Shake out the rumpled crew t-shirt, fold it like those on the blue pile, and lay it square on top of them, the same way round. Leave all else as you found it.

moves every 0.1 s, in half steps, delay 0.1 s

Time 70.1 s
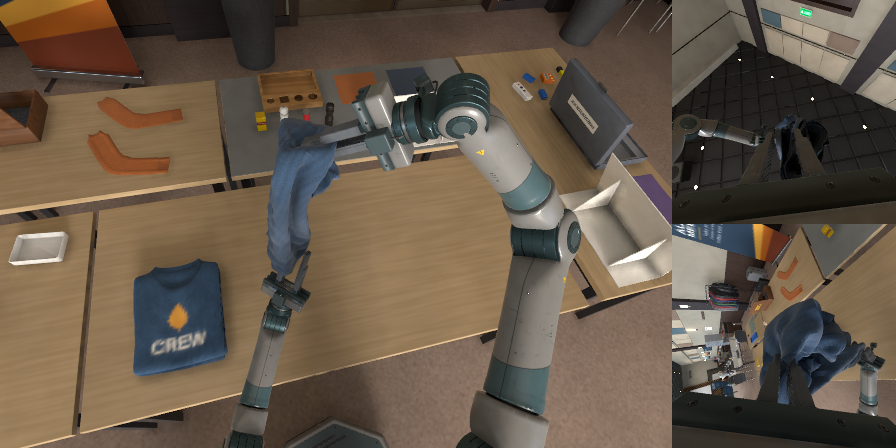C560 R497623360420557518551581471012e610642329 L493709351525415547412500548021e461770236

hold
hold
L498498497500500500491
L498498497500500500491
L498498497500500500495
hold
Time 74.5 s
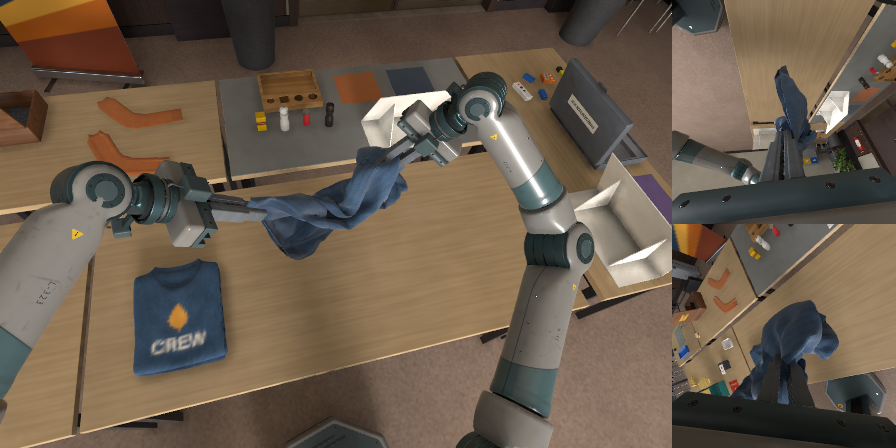C560 R538661381452587511580548464012e623652328 L478639337563570535454498589003e415608230

R475594480496500479500e486524511 L543384530512498526500e616456540
R470600479496500479500e483524514 L547384532514498522500e621464544
R473590479495500482500e481522512 L543398527513498520500
R478570481496500486500 L536420520512498516500
R484544486 L523448509
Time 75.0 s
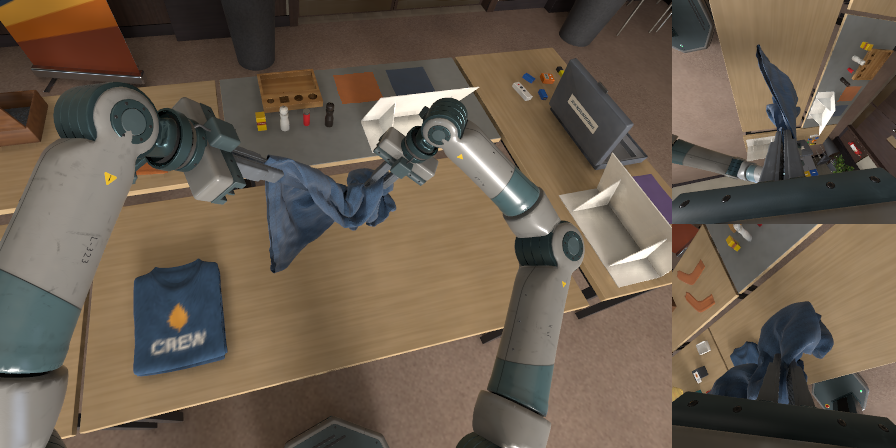C560 R534680378464593509585536463012e621656330 L486618343550577540454484588003e437599237

R491520489498500494500
R496506493
hold
hold
hold
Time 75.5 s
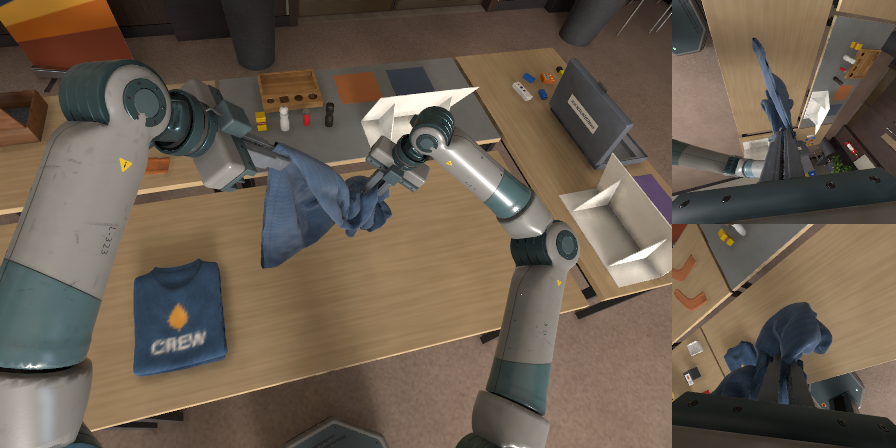C560 R532684377467594508586534463012e620657330 L488613344548577542454481587003e444597239

hold
hold
hold
hold
hold
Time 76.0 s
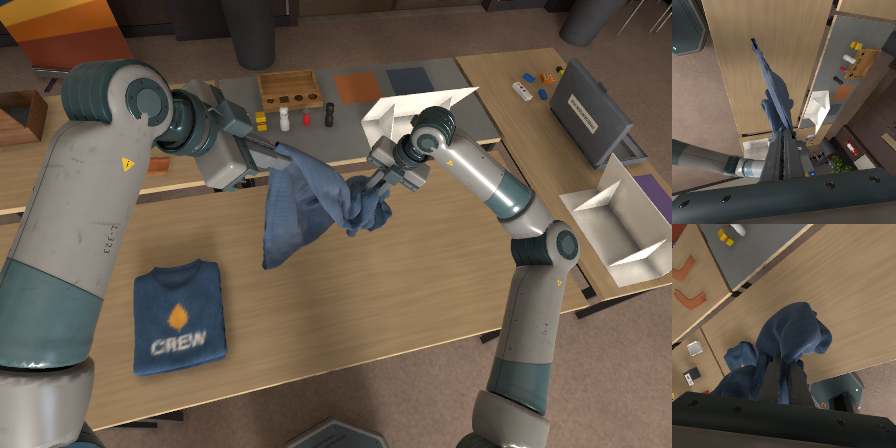C560 R532684377467594508586534462012e620658330 L488614345548577542454481587003e444597239

hold
hold
hold
hold
hold
